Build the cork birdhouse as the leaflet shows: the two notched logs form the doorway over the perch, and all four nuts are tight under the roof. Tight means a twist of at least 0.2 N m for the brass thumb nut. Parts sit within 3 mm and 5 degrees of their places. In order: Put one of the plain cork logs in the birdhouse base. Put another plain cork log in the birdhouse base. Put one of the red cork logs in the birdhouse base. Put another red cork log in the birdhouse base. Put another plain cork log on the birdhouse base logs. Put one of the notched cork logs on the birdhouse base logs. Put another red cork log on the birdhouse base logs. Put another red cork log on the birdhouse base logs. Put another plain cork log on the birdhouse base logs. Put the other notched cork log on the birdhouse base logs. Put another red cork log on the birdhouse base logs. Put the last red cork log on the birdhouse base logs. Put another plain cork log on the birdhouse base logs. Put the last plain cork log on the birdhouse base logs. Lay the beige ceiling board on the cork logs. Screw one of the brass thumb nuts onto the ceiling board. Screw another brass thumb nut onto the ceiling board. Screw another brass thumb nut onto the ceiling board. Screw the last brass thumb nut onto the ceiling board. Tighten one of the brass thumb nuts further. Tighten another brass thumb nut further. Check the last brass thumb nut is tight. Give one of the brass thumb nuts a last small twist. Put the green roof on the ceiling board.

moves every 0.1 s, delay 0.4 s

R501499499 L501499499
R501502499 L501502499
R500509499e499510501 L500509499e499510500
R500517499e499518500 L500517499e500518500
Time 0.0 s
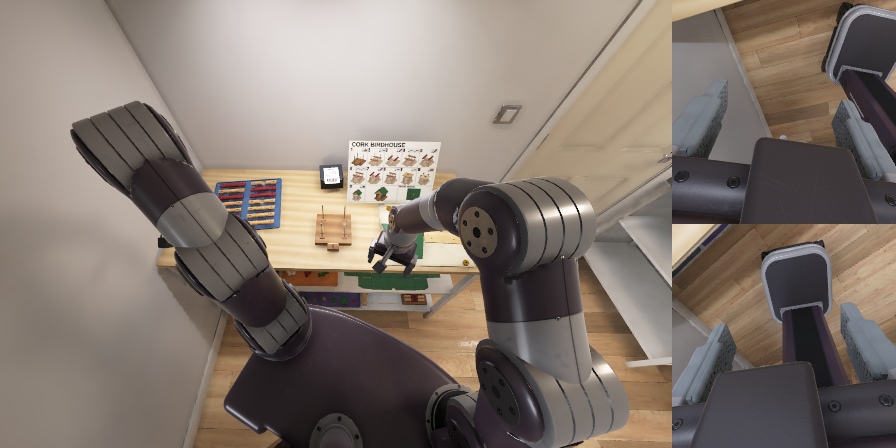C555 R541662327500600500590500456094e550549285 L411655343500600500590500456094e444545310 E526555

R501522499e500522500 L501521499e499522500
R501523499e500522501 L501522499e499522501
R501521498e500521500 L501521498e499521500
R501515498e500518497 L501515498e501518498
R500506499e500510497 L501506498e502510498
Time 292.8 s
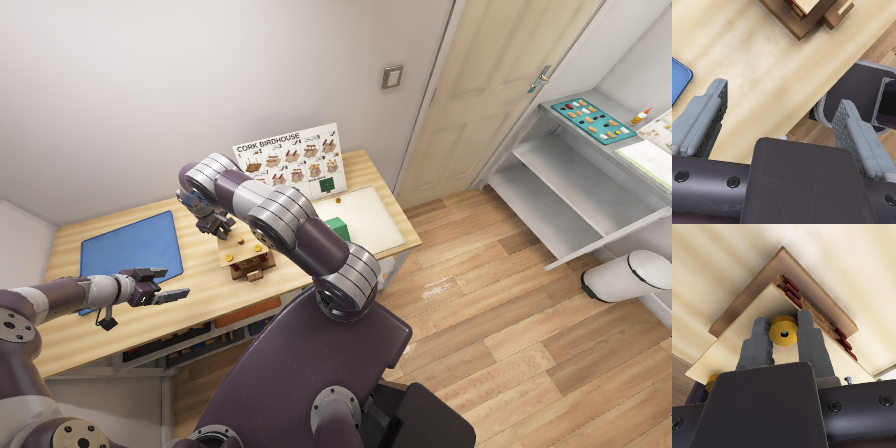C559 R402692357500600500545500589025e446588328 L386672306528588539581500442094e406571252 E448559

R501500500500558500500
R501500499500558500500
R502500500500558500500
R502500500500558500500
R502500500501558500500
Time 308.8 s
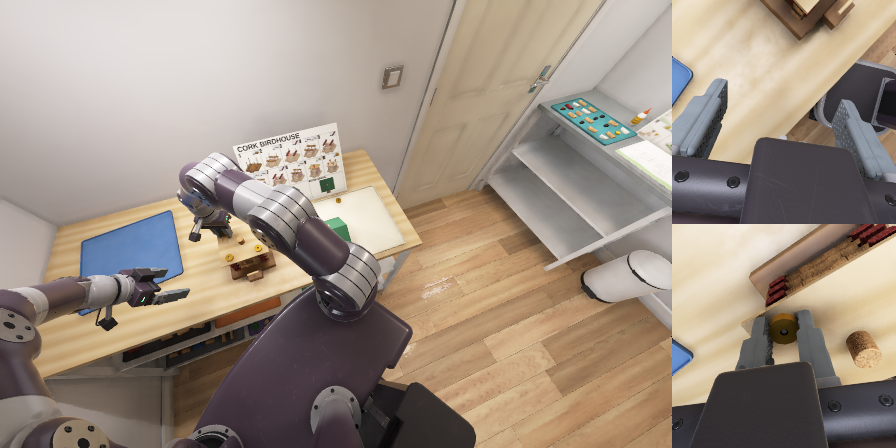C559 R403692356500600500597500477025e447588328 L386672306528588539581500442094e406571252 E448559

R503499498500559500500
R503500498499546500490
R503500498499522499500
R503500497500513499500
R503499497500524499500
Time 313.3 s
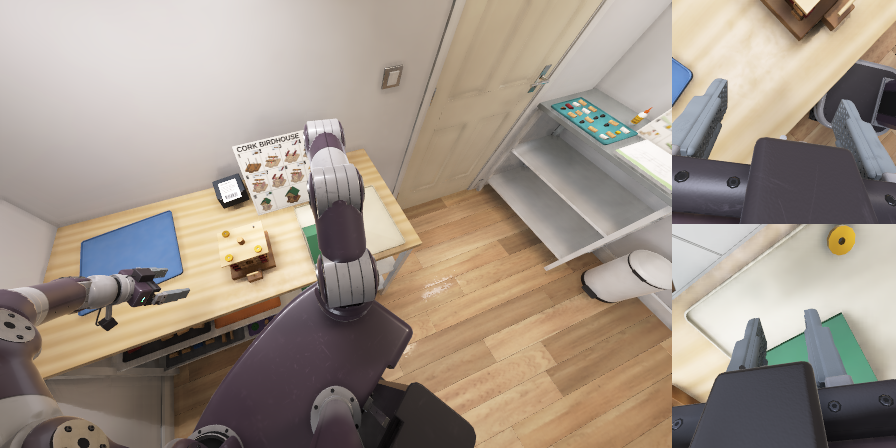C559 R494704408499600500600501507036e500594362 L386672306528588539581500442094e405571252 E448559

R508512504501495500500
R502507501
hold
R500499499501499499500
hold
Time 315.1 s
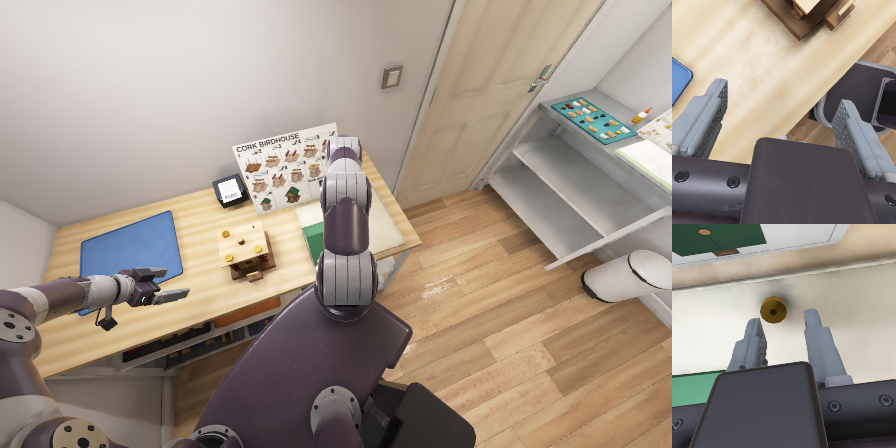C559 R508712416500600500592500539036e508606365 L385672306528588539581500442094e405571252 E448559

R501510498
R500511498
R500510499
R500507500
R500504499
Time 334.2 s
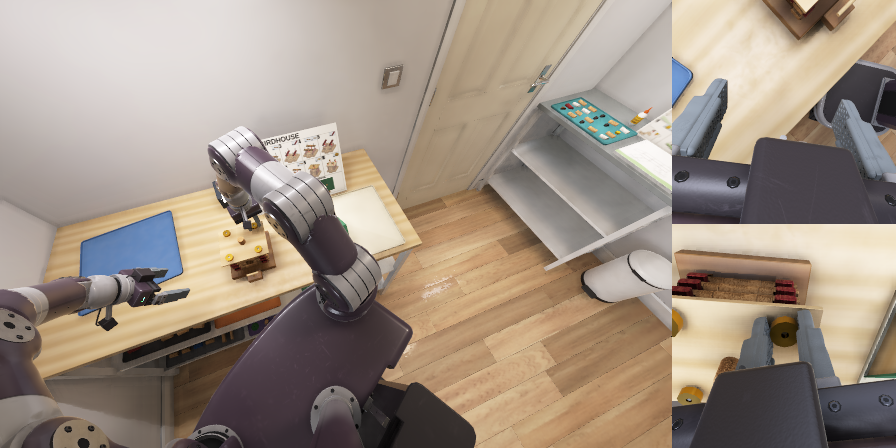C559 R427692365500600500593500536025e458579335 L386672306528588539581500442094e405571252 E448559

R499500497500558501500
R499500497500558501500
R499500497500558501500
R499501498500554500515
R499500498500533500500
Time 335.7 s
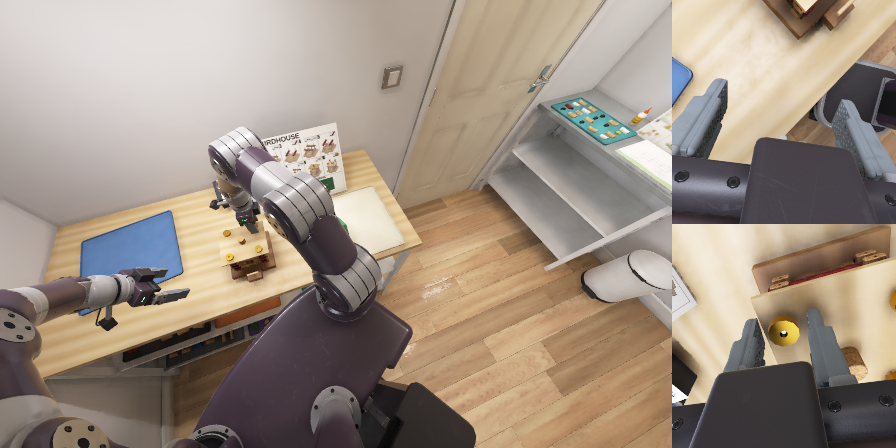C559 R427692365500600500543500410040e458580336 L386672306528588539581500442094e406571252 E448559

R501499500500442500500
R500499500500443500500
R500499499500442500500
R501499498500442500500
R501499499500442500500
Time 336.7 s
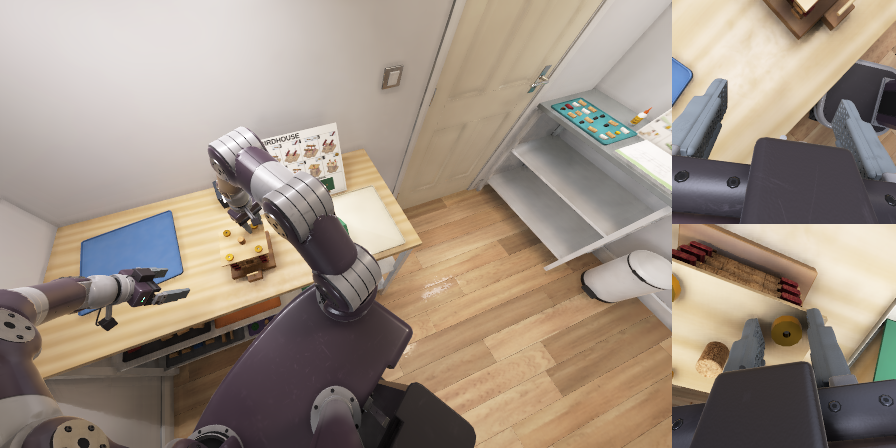C559 R427692365500600500544500590040e459579336 L386672306528588539581500442094e406571252 E448559

R501499499501442500500
R501499499501442500500
R501499499500442500500
R501500500500442500500
R501500500500446500500
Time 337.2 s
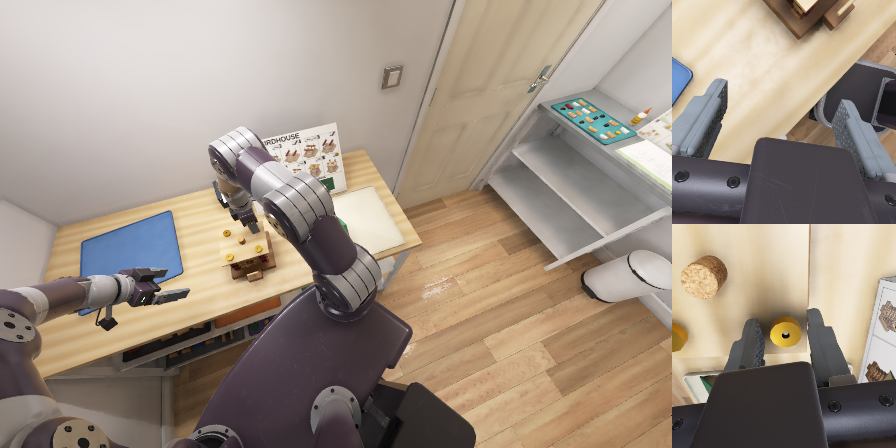C559 R427692365500600499447500585040e459579336 L386672306528588539581500442094e406571252 E448559

R500499499500467500500
R500499499
hold
R501499499500500500500
hold
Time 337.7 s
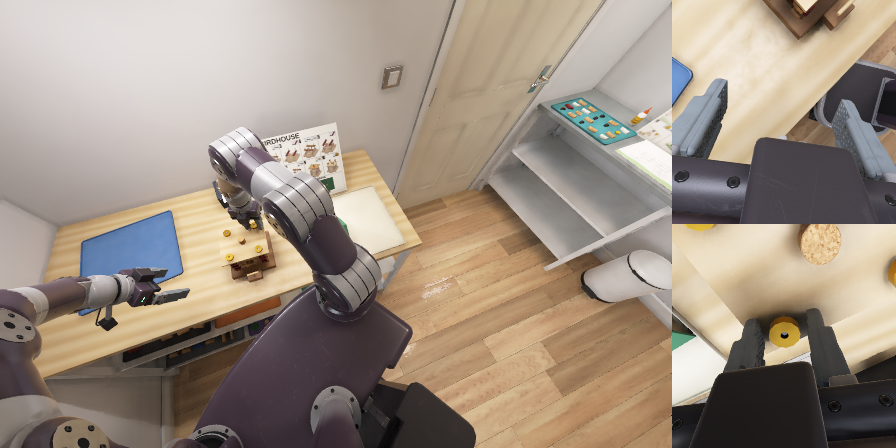C559 R427692365500600500401500486040e458580336 L386672306528588539581500442094e406571252 E448559

hold
R501498499500500501481
R502498499500504501500
R502498500500525500500
R501499500500547499493
R501499500500557500500
R502499499501559500500
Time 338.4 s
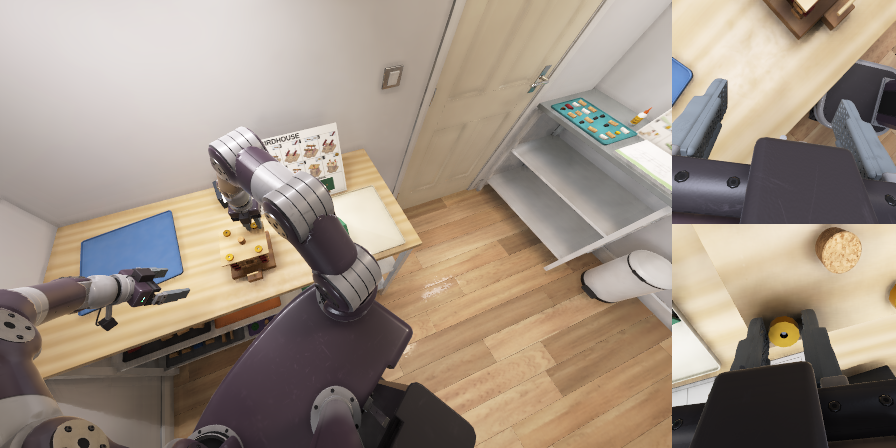C559 R427692365500600500402500483025e459580336 L386672306528588539581500442094e406571252 E448559

R502499499500558499504
R502499499500558500500
R502499499500557500500
R502499498500558500500
R502499498500559500500
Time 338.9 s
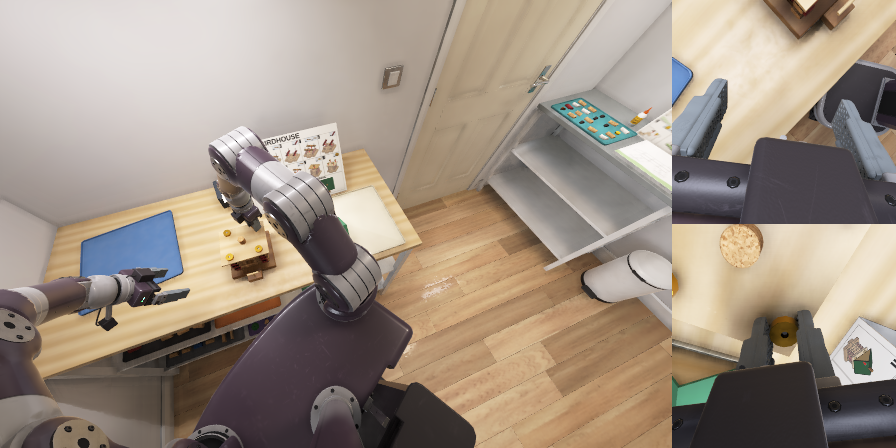C559 R428692365500600500436500577025e459579336 L386672306528588539581500442094e406571252 E448559

R501499498499558500500
R501499498499558500500
R501499498500558500500
R501499498500558500500
R501500498500558500500
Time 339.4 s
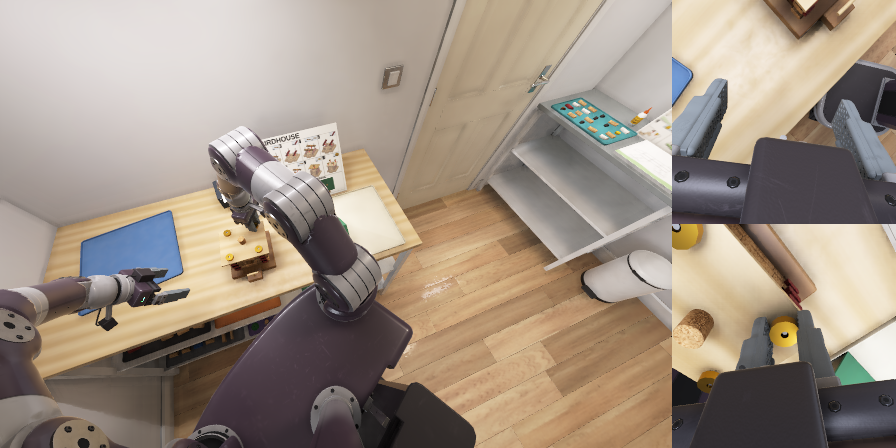C559 R428692365500600500541500591025e459579336 L386672306528588539581500442094e406571252 E448559

R501499498500558500500
R500499498500557500500
R500499498500558500500
R500499498500558501500
R500499498500558501500
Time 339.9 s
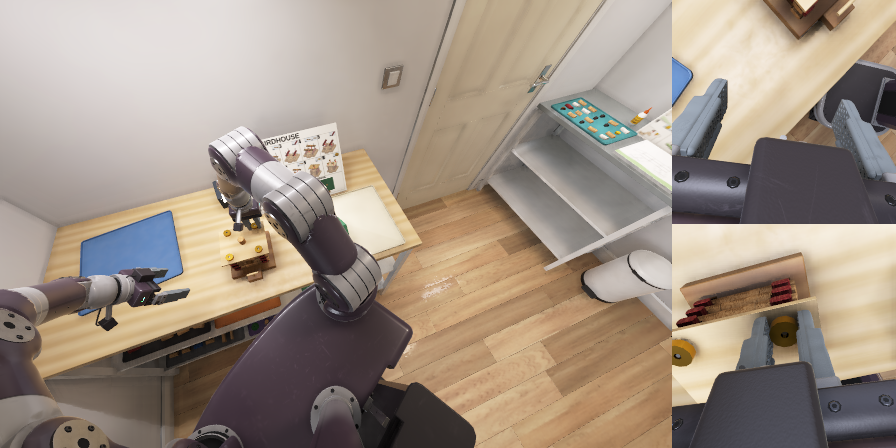C559 R428692365500600500600500503025e459579336 L386672306528588539581500442094e406571252 E448559

R500499498500559500500
R500499498500558500500
R500499498500553500515
R499499498500533500500
R499499499500511500500
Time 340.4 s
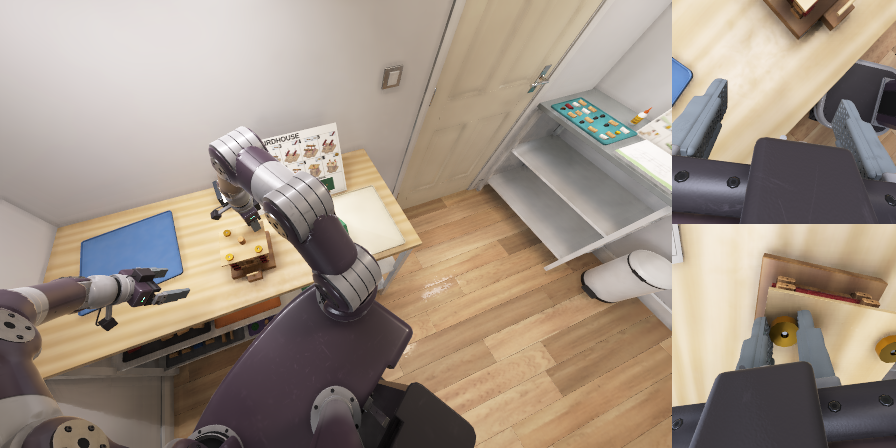C559 R428692365500600500555500417025e459579336 L386672306528588539581500442094e405571252 E448559

hold
R501499499500495501500
R501499499500475501500
R501499499500453500500
R501499500501444500500
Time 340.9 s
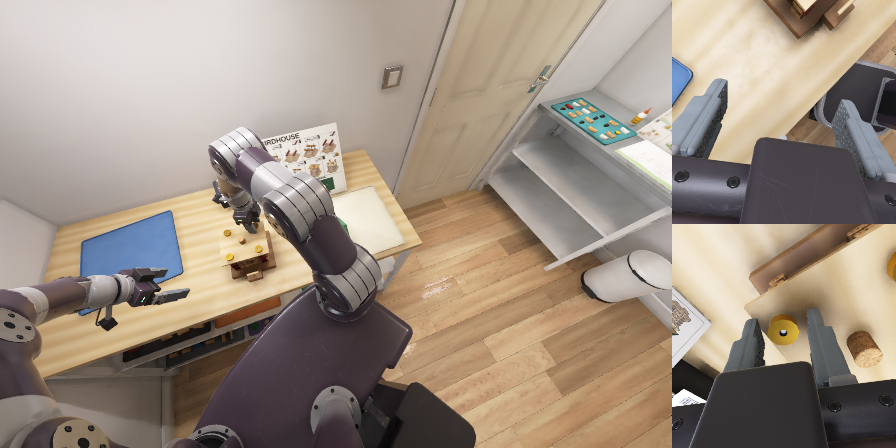C559 R428692365501600500495500400040e459580336 L386672306528588539581500442094e406571252 E448559

R501500500500442500500
R501499499500442500500
R501499499500442500500
R501499499500442500500
R501499499500441500500
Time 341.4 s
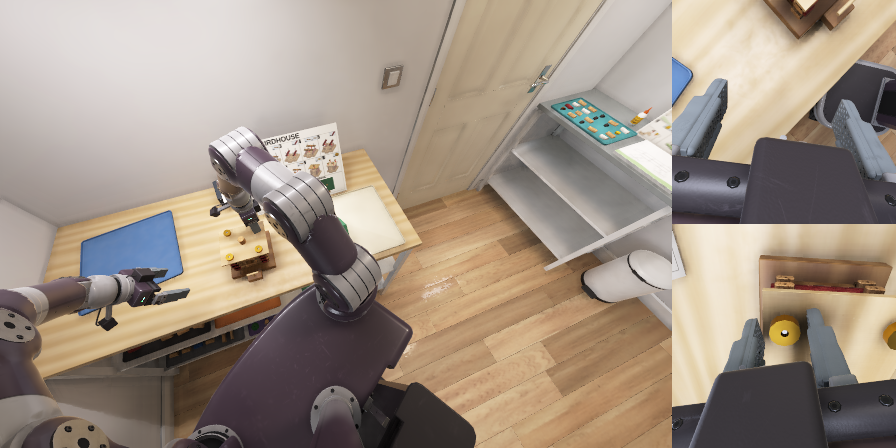C559 R428692366500600500570500429040e459580336 L386672306528588539581500442094e406571252 E448559

R501499499500442500500
R500500499500442500500
R500500499500443500500
R501499499500442500500
R501499500500442500500
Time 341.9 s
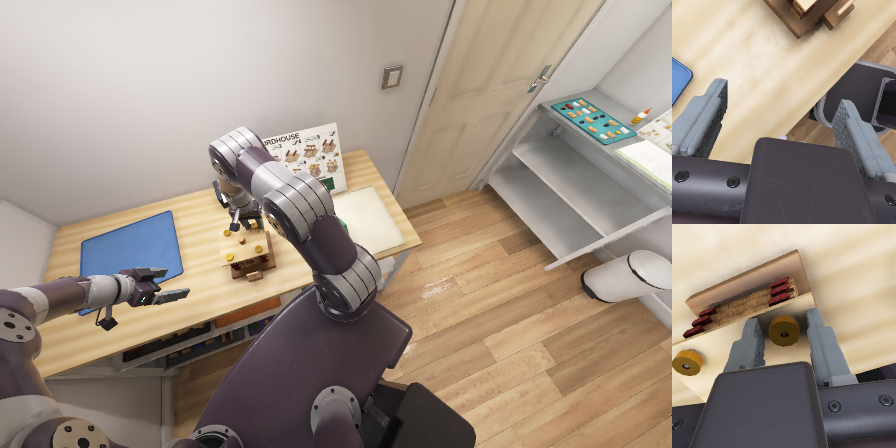C559 R428692365500600500594500533040e459579336 L386672306528588539581500442094e406571252 E448559

R501499500500442500500
R501499499500443500500
R501499499500443500500
R500498499501442500500
R500498499501442500500
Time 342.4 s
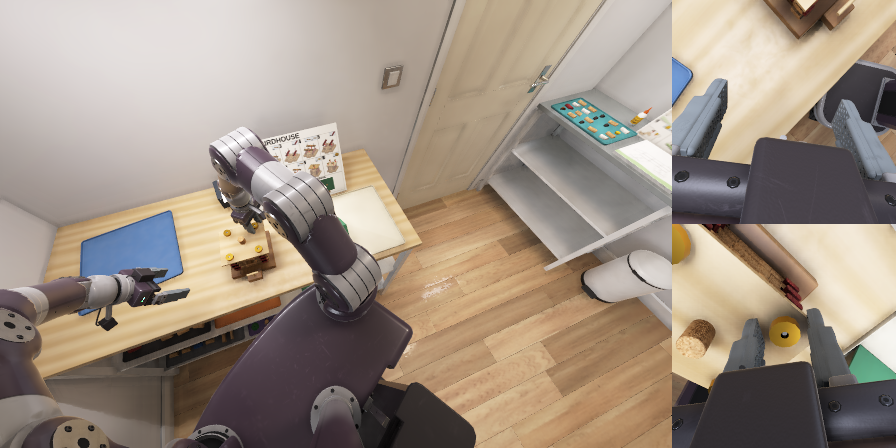C559 R428693366500600500511500599040e459580336 L386672306528588539581500442094e406571252 E448559

R501499499500442500500
R501499499500443500500
R500499499500443500500
R500500499500445500500
R500500499500467500500
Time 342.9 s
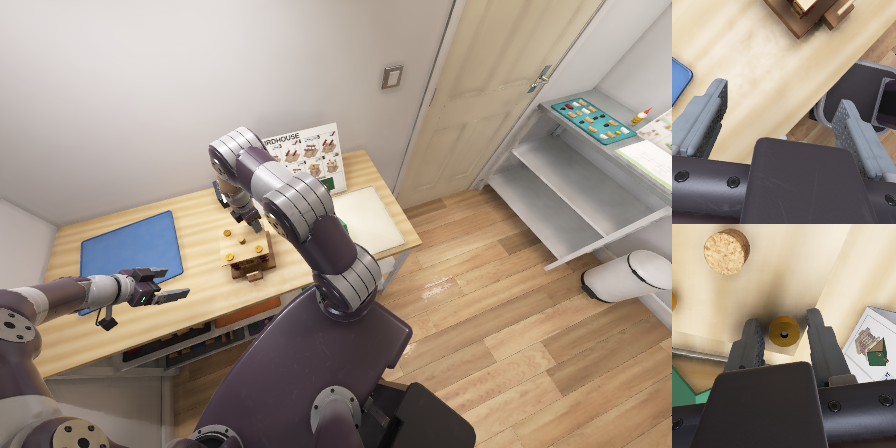C559 R428692365500600500415500553040e459580336 L386672306528588539581500442094e406571252 E448559

R501499499500489500500
hold
hold
R501498499500501501481
R502498499500505501500
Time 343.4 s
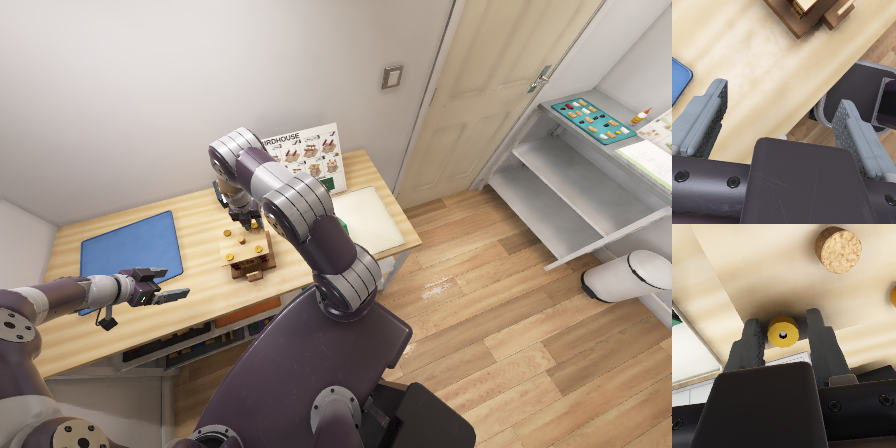C559 R428692365501600500402500481040e459580336 L386672306528588539581500442094e406571252 E448559

R502498499500525500500
R502498499500547500493
R502498499500556500500
R502498499500558500500
R501498499500558499500
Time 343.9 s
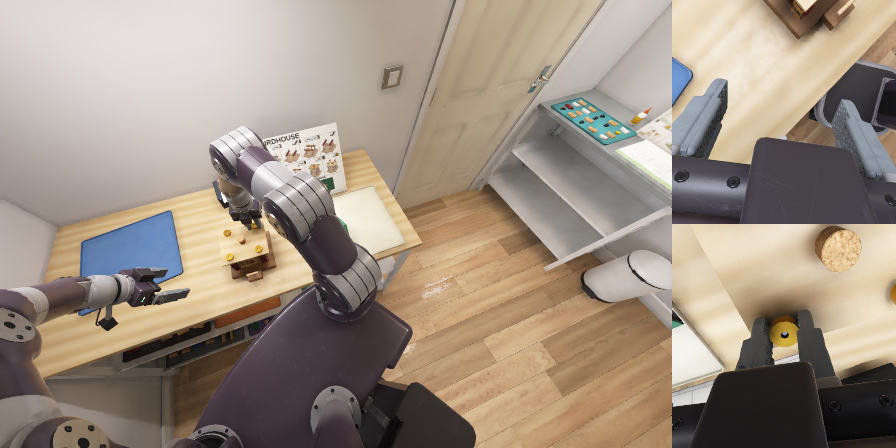C559 R428692365500600500400500490025e459579336 L386672306528588539581500442094e406571252 E448559

R500498499500558499500
R500498499500558500500
R501498498500558500500
R501498498500558500500
R502498498500557500500
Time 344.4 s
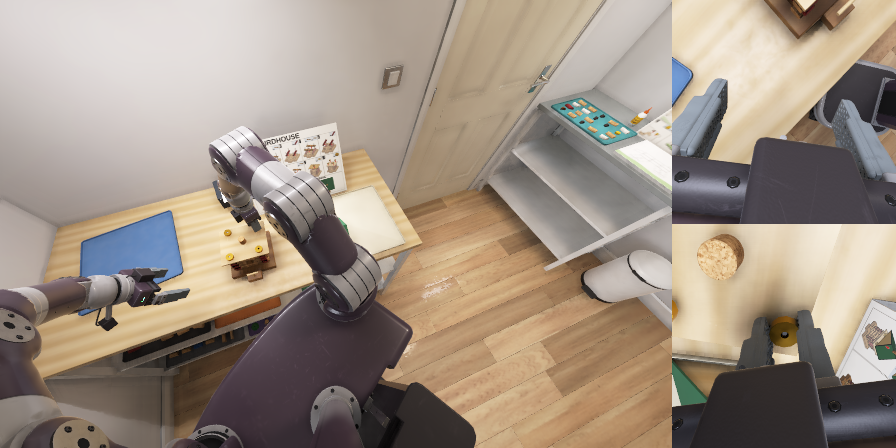C559 R428692365500600500454500589025e459579336 L386672306528588539581500442094e406571252 E448559

R501498499500558500500
R501498499500558500500
R500498499500558500500
R500498499500558500500
R500498499501557500500
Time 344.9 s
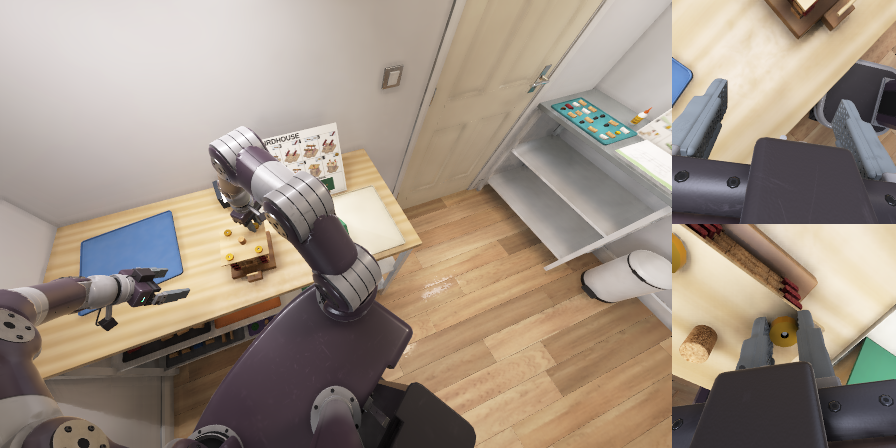C559 R428692365500600500560500580025e459579336 L386672306528588539581500442094e406571252 E448559

R499499499501558500500
R499498499500558500500
R499498499500558501500
R499498499501558501500
R499498498501558500500
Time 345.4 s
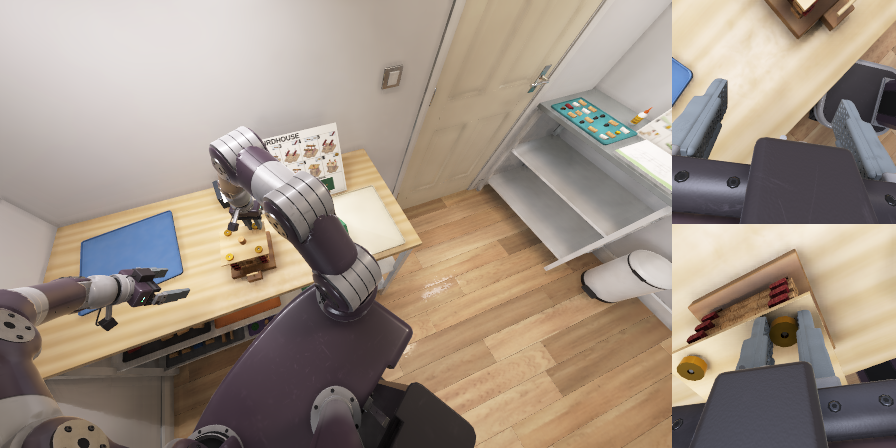C559 R428692365501600500598499480025e459580336 L386672306528588539581500442094e405571252 E448559

R499498498500558500500
R500498498500554500515
R500498498500533500500
R501499498500511500500
hold
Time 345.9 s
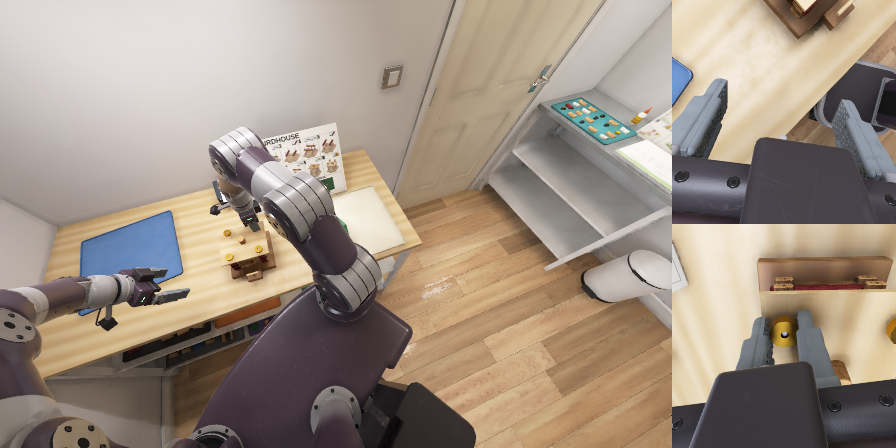C559 R428692365500600500525500403025e459580336 L386672306528588539581500442094e405571252 E448559

R501499500500495501500
R501499499500475501500
R501500499500453500500
R501500499500443500500
R501499499500442500500
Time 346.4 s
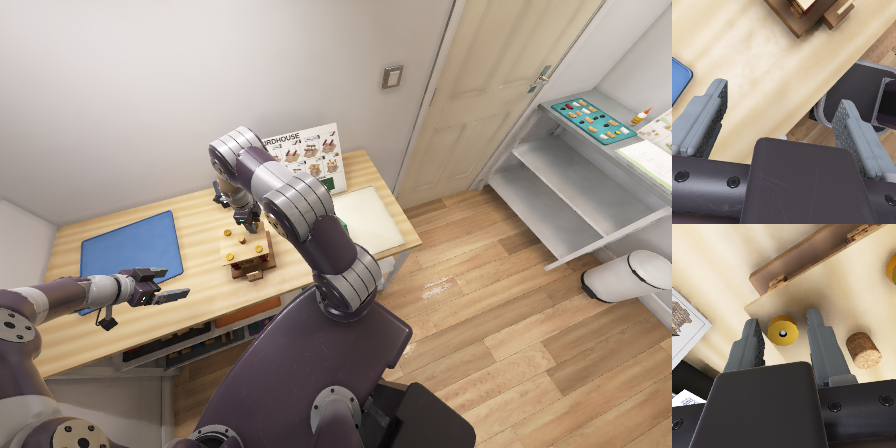C559 R428692366500600500498500400040e459579336 L386672306528588539581500442094e406571252 E448559

R501499499500442500500
R500500499500442500500
R500500500500443500500
R500499500500442500500
R501499499500442500500
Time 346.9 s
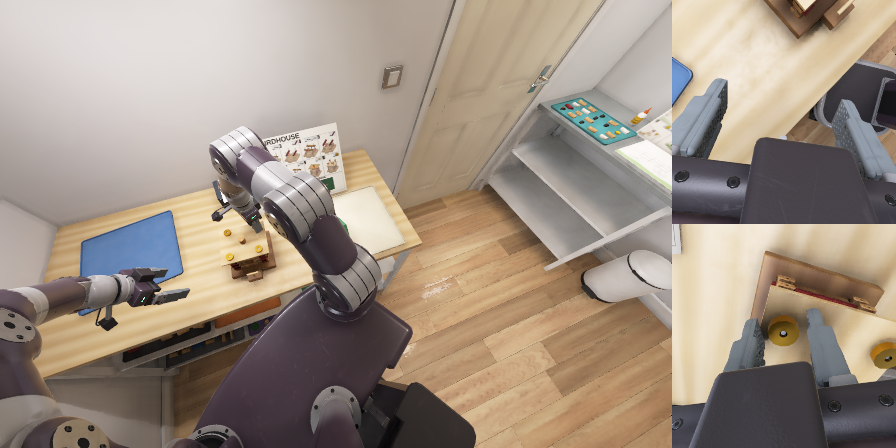C559 R428692365500600500585500447040e459580336 L386672306528588539581500442094e406571252 E448559

R501499499500442500500
R501499499500441500500
R501499499500442500500
R501499499500442500500
R501499499500442500500
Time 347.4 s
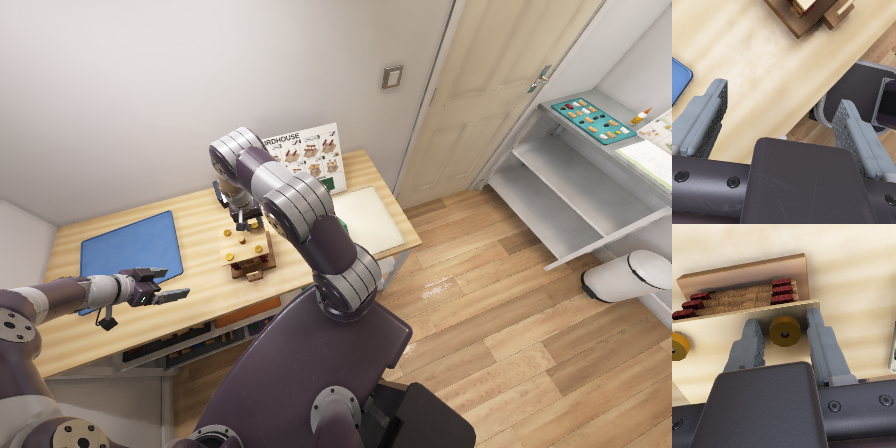C559 R428693366500600500585500553040e459580336 L386672306528588539581500442094e406571252 E448559

R501499499500442500500
R501499499500443500500
R501499499500443500500
R500499499500442500500
R500499499500442501500
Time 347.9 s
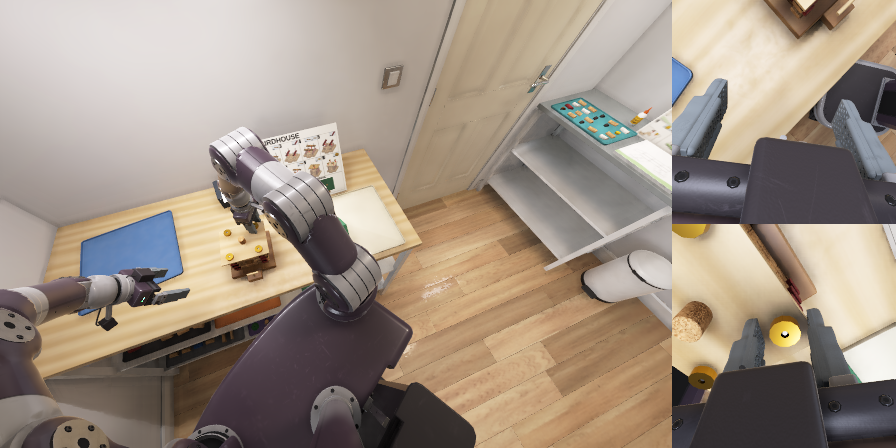C559 R428693365500600500489500599040e459580336 L386672306528588539581500442094e406571252 E448559

R501499499500443501500
R501499499501451500500
R500499499501460500500
R500499499500478500500
R501499499500493500500
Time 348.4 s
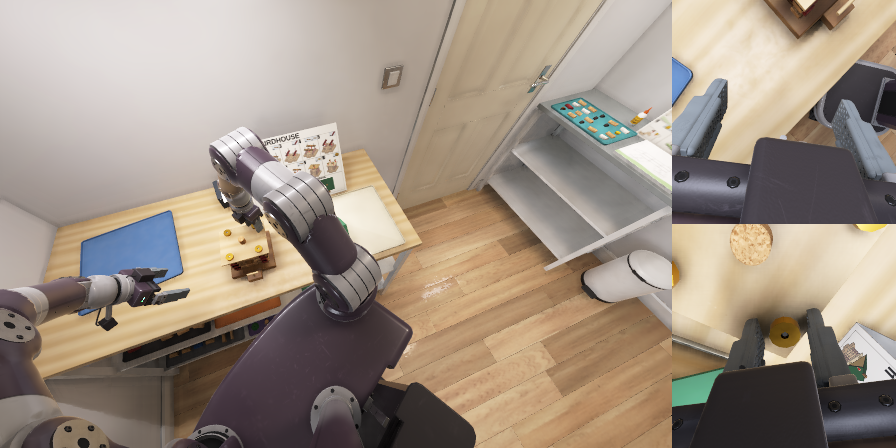C559 R428693365500600499406500534040e459580336 L386672306528588539581500442094e406571252 E448559

hold
hold
R500498500500500500481
R500497500500504500500
R500498499500525500500
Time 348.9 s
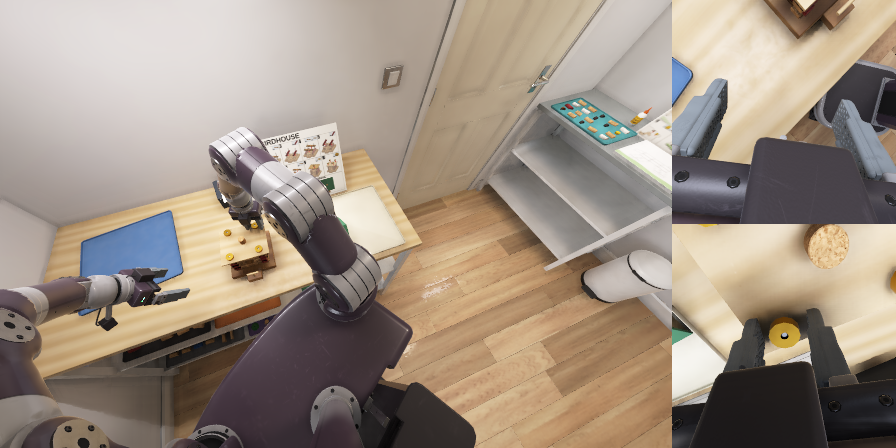C559 R428693365500600500400500496040e459580336 L386672306528588539581500442094e406571252 E448559

R500498499500547500493
R501498499500556500493
R501498499500559500504
R501497499500558500500
R501497499500559500500
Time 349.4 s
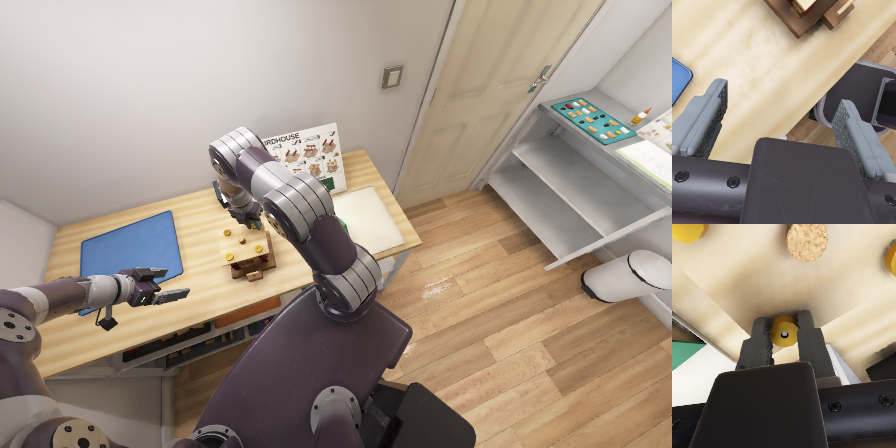C559 R428692365500600500406500533025e459580336 L386672306528588539581500442094e406571252 E448559

R501498499500558500500
R501499498500558500500
R501499498500559500500
R501499498500559500500
R502499498500558500492
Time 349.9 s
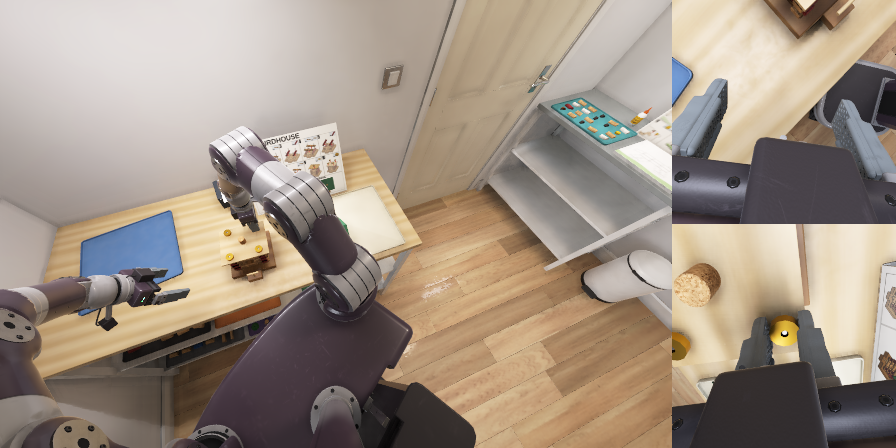C559 R428692365500600500489500599025e459579336 L386672306528588539581500442094e406571252 E448559

R502499498500558500500
R501499499500559500500
R500499500500559500500
R501499500500558500500
R501500499500558500500
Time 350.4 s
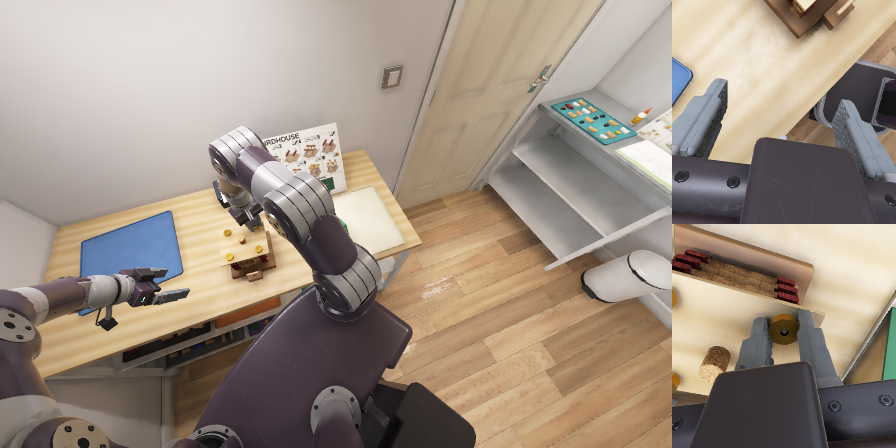C559 R428692365500600500585500553026e459579336 L386672306528588539581500442094e406571252 E448559

R501500499500558500500
R501500499500558500500
R501499498500558500500
R501499498500554500500
R501499498500533500490
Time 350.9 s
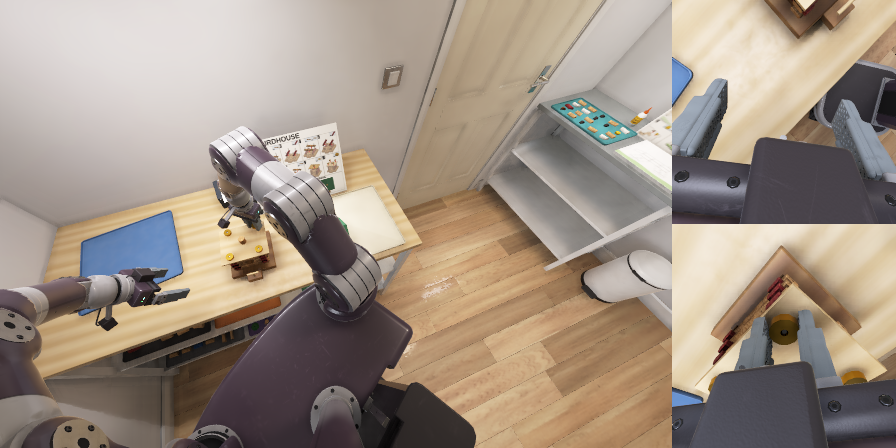C559 R428692365500600500590500456026e459579336 L386672306528588539581500442094e406571252 E448559

R502499498500515499500
R501499498500518499500
R501500498500529500500
R501499498500535500500
R501499498500534500500
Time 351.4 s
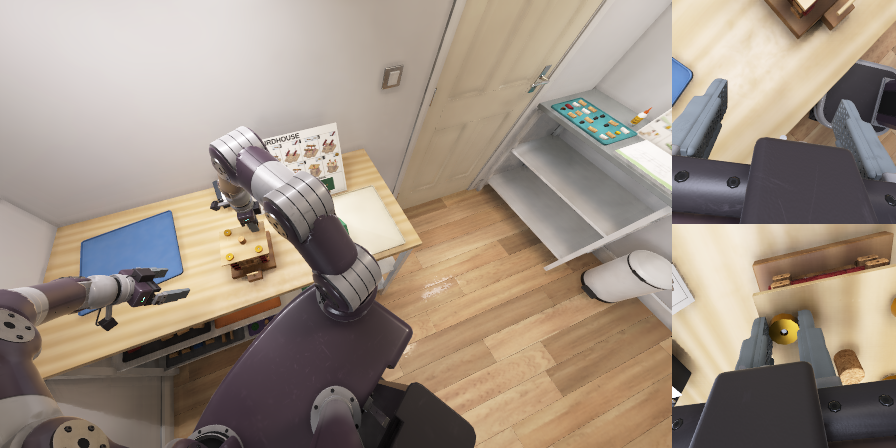C559 R428692365500600500524500403025e459579336 L386672306528588539581500442094e406571252 E448559

R501499499500521500500
R501499499500507500500
R501499498500502500500
hold
R501499498500500500515
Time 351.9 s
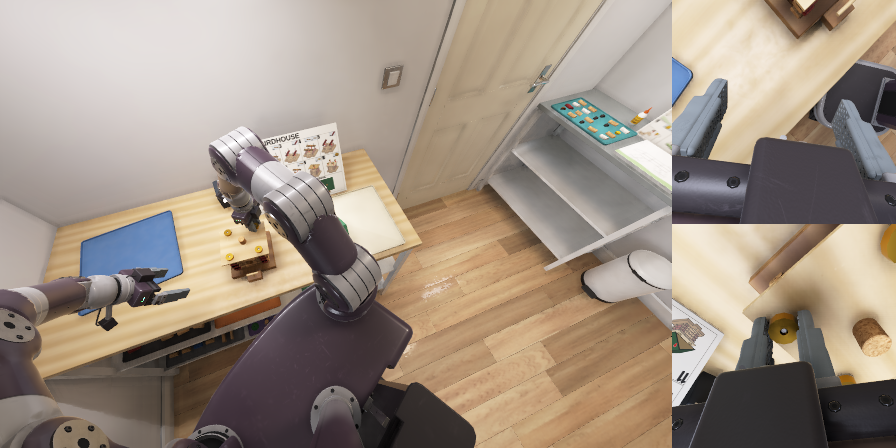C559 R428692365500600500471500404025e459580336 L386672306528588539581500442094e406571252 E448559

hold
R500498499
hold
R500498500
R501491499500497500500
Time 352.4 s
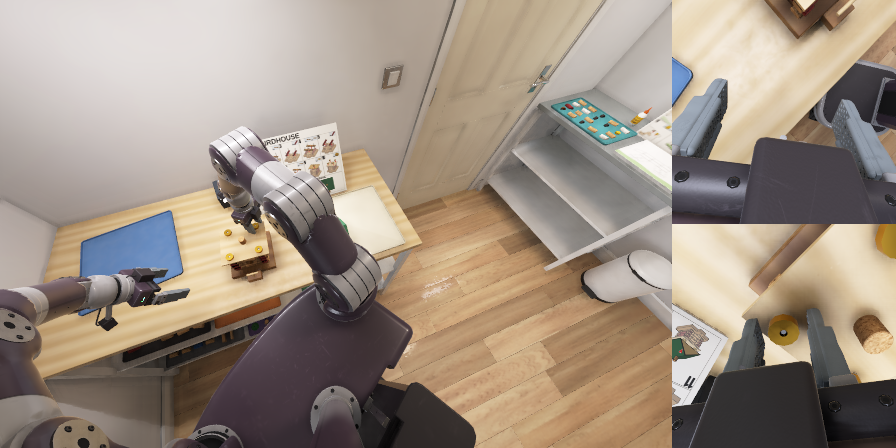C559 R428692365500600500470500405040e459579336 L386672306528588539581500442094e406571252 E448559

R501484498500490500500
R502486495500474500500
R503491492500459500500
R503494491500450500500
R503496491500445500500
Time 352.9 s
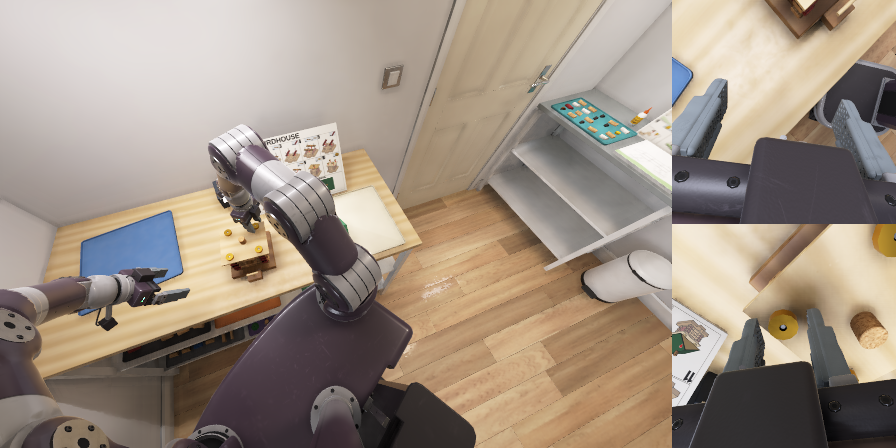C559 R428689365500600500477500403040e460577335 L386672306528588539581500442094e406571252 E448559

R504497490500443500500
R505498489500443500500
R504497490500443500500
R503497490500443499500
R503497490500443499500
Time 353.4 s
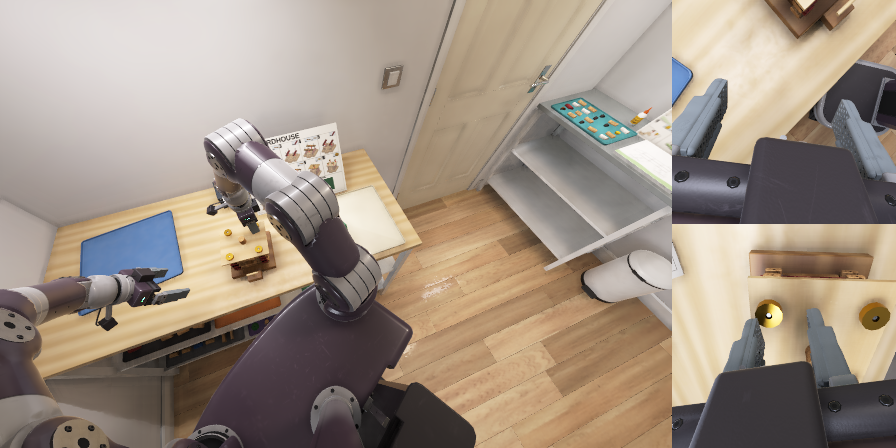C559 R429686361500600500567500425040e461573332 L386672306528588539581500442094e406571252 E448559

R504497491499443500500
R504498491499444500500
R504499491500444500500
R504499491500444500500
R504499490500443500500
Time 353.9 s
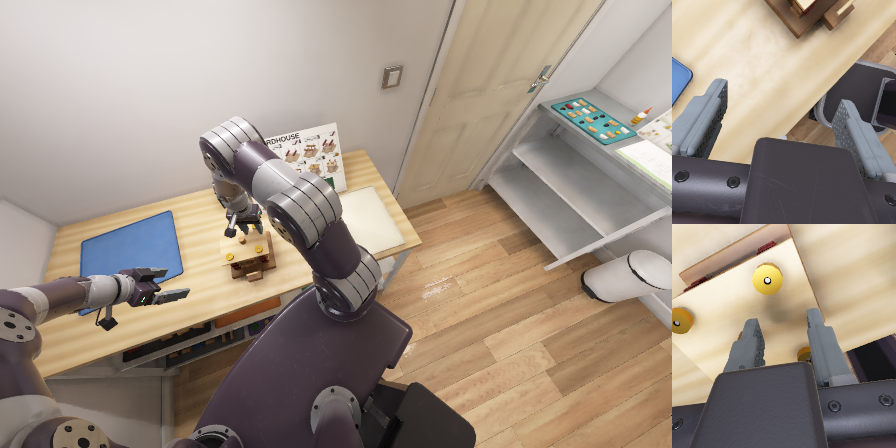C559 R431685356500600500597500526040e461570330 L386672306528588539581500442094e406571253 E448559

R503499490500443500500
R502499490500443500500
R503499490500444500500
R504499491501444500500
R504499491501443500500
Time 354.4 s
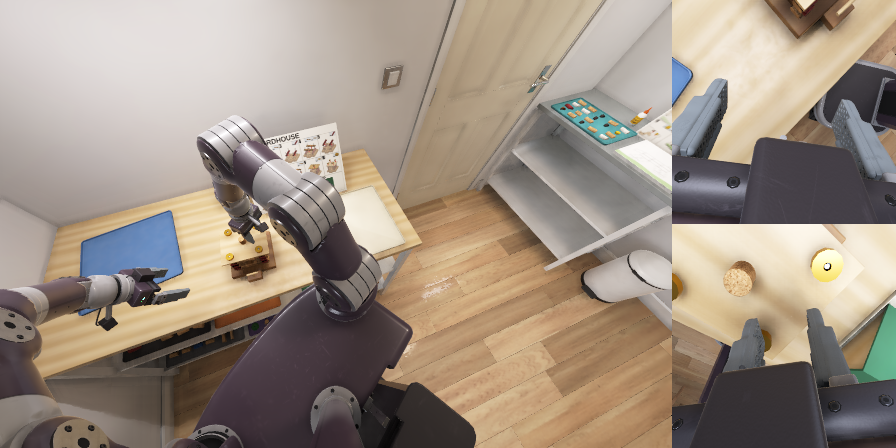C559 R433685351500600500521500598040e461568327 L386672306528588539581500442094e405571252 E448559

R504500490500443500500
R503500490500443500500
R502500491500444500500
R503503491500445500500
R503507490500449500500
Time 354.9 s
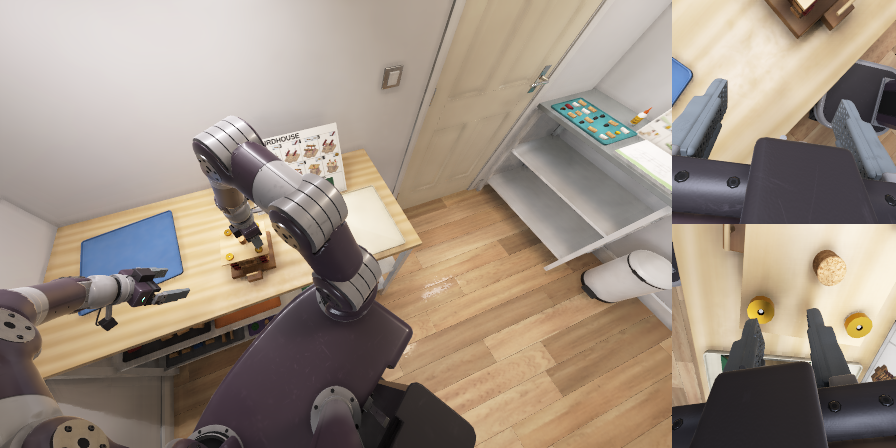C559 R434685346500600500422500563040e462567325 L386672306528588539581500442094e405571253 E448559

R502510493500465500500
R501511496500483500500
R501511498500494500500
R501509499500499500481
R501505499
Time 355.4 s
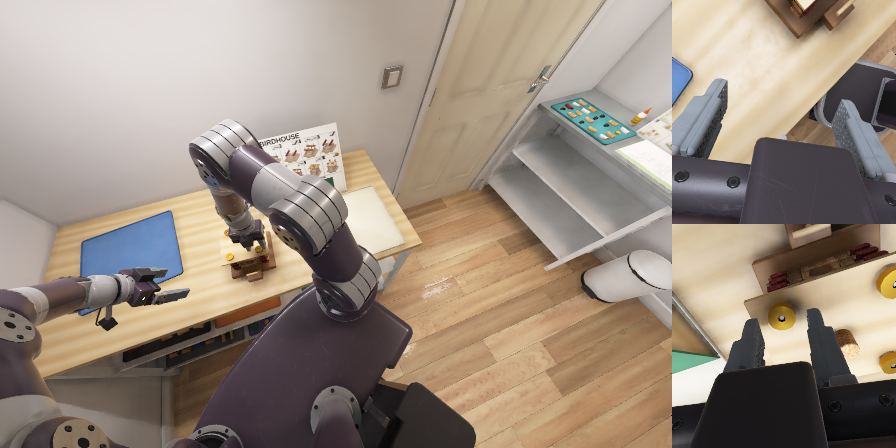C558 R435688341500600500403500475040e460568323 L386672306528588539581500442094e405571253 E448559

hold
R500501499500500500492
hold
hold
R500501499500501501500
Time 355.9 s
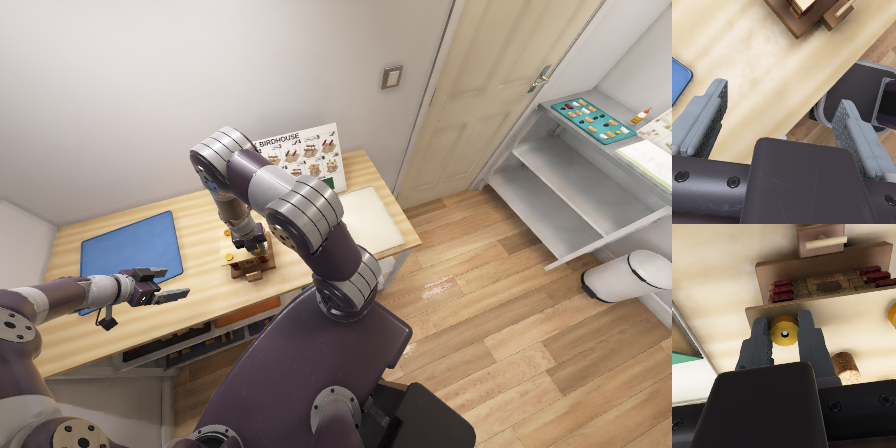C558 R435692341500600500405500469025e458571324 L386672306528588539581500442094e405571253 E448559

hold
hold
R500501500500525500500
R500501500500550500500
R500501500500558500500
R500500500500559500504
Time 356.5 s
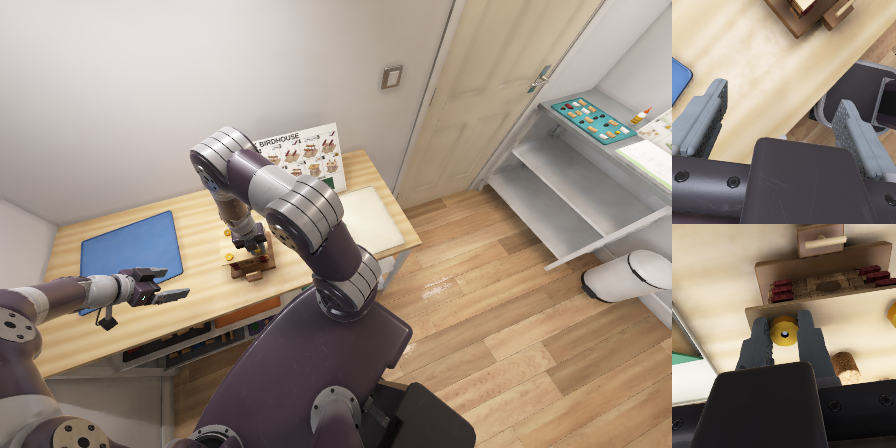C558 R435692341500600500405500469025e459571324 L386672306528588539581500442094e405571253 E448559

R501500500500559500500
R501500500500559500500
R502500500500559500500
R502500500500559500500
R502500499500558500500
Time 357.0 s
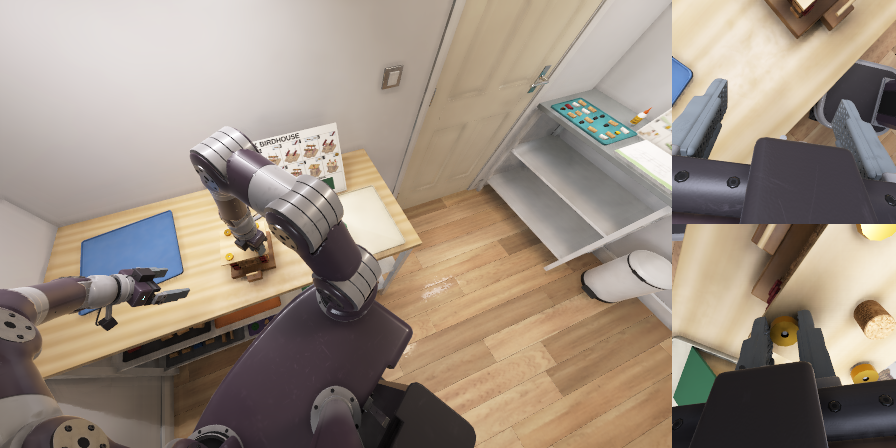C558 R435692341500600500426500567025e459571324 L386672306528588539581500442094e405571253 E448559

R503500499500559500500
R503500499500558500500
R503500498499558499500
R502500498499558500500
R502500497500558500500
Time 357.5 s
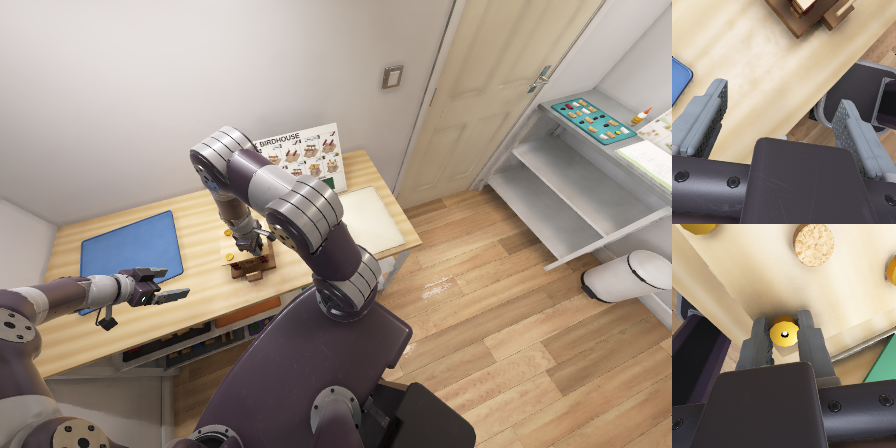C559 R435692341500600500529500596025e459571324 L386672306528588539581500442094e406571252 E448559

R502500497500557500500
R502500497499558500500
R501500498499558500500
R501500499500559500500
R501499500500558500500
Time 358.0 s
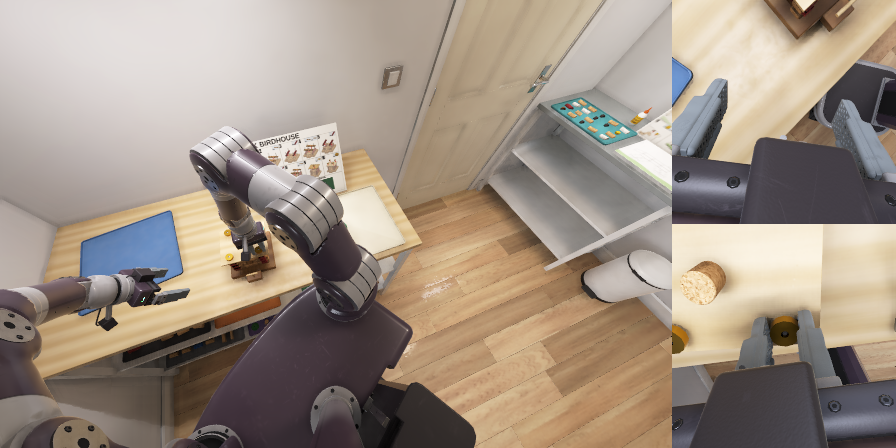C559 R435692341500600501599500516025e459571324 L386672306528588539581500442094e405571252 E448559

R501499500500554500490
R501499499500534500500
R501499499501514500500
R501499499501517500500
R501499499500530500500
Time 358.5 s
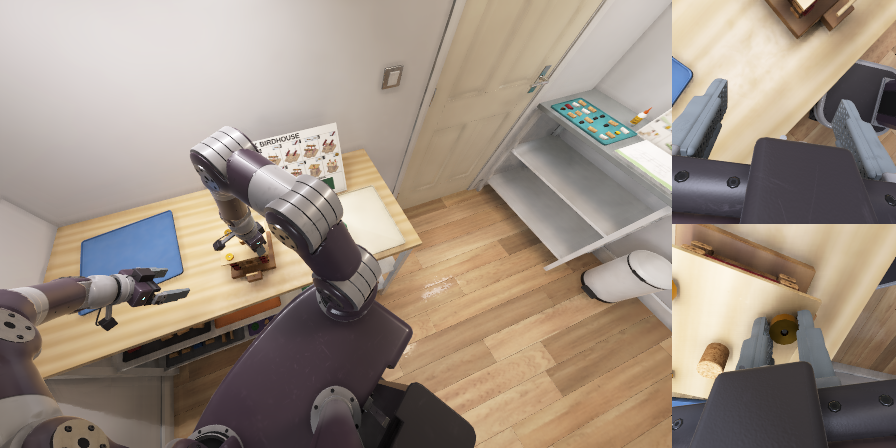C559 R435692341500600499559499419025e459571325 L386672306528588539581500442094e406571252 E448559

R501499499500536500500
R501499499500534500500
R501499499500521500500
hold
hold
